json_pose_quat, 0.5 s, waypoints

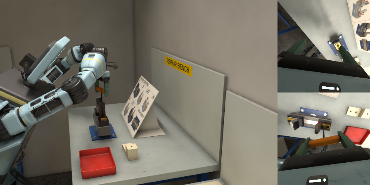R 472 89 1132, 0 1 -100, 53 -85 -1, 89. L 382 372 1126, 1 0 -100, 82 -57 0, 110. Base. Camera 560 -1385 1546, 7 96 -28, 100 -8 -2
{"right": {"position": [0.472, 0.089, 1.132], "rotation": [0.006, -0.961, -0.277, 0.000], "gripper": 0.089}, "left": {"position": [0.382, 0.372, 1.126], "rotation": [0.000, 0.887, 0.461, 0.003], "gripper": 0.110}, "base": [0.000, 0.000, 0.000]}

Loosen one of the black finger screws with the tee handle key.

{"right": {"rotation": [0.006, -0.859, -0.512, 0.000], "gripper": 0.079}, "left": {"rotation": [0.006, 0.889, 0.459, -0.002]}}
